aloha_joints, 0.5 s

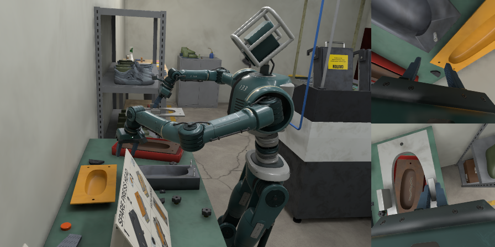R joints 84 77 -82 102 -100 64 20, 522 -405 220, 49 6 -87, 13 -99 0, 14. L joints 74 23 -75 72 -109 73 -12, 604 76 130, 25 -23 -94, 85 52 10, 58. Torso joints 479. Base. Camera 379 1345 697, -2 -95 -31, -100 0 6
[1.287, 0.393, -1.315, 1.258, -1.895, 1.279, -0.216, 0.53, 1.471, 1.345, -1.433, 1.785, -1.754, 1.119, 0.349, 0.13, 0.479, 0.000, 0.000, 0.000]

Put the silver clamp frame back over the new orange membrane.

[1.302, 0.430, -1.345, 1.032, -1.825, 1.277, -0.791, 0.53, 1.472, 1.350, -1.429, 1.786, -1.741, 1.117, 0.345, 0.00, 0.479, 0.000, 0.000, 0.000]
